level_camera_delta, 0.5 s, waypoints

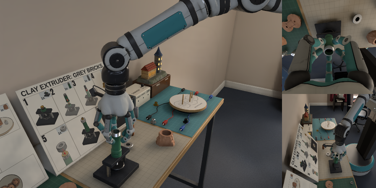R -66 434 652, 0 100 0, 100 0 -5, 40, tips 0 -28 146, 26 -9 146, 17 23 146, -16 23 146, -27 -9 146. Camera 584, 1 41 91, 100 -2 0

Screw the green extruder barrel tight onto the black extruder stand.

R500500500500500500487t500507500i493503500m497495500r503495500l508503500
